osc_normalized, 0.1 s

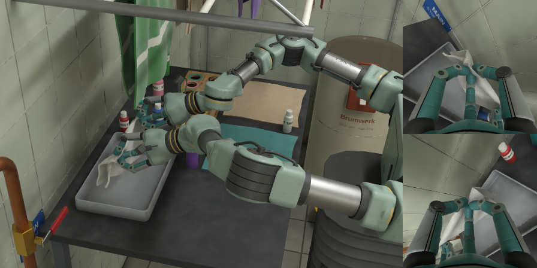R 750 -111 162, 89 -1 -46, -46 0 -89, 0, tips 0 -12 145, 3 5 142, -6 1 142. L 751 64 158, 89 0 -46, 46 -1 89, 3, tips 0 14 144, 5 -5 141, -7 -2 142. Base. Camera 314 1123 1027, 18 -80 -57, -97 -23 3

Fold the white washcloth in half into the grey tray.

[0.064, -0.011, -0.006, 0.000, -0.011, 0.001, 0.67, 0.000, 0.000, 0.000, 0.000, 0.000, 0.000, 0.000, 0.000, 0.000, 0.062, -0.011, -0.009, 0.001, -0.012, 0.000, 0.72, 0.000, 0.000, 0.000, 0.000, 0.000, 0.000, 0.000, 0.000, 0.000, 0.000, 0.000, 0.000]
